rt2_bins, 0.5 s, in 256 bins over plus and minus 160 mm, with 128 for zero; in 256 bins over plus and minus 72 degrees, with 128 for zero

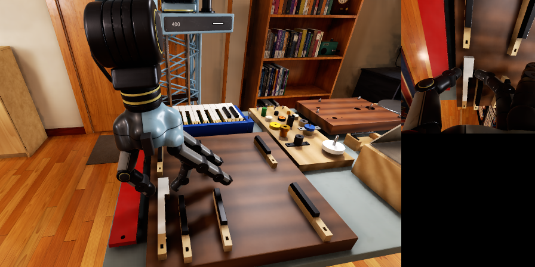R 817 -321 30, 2 8 -100, 25 96 8, 29, tips 0 -27 175, 30 123 159, 0 25 178, -30 125 157. Camera 1136 -387 337, -78 37 -51, 42 91 1

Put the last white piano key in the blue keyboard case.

0 128 128 124 128 128 128 219 128 132 128 128 128 128 128 125 128 128 128 128
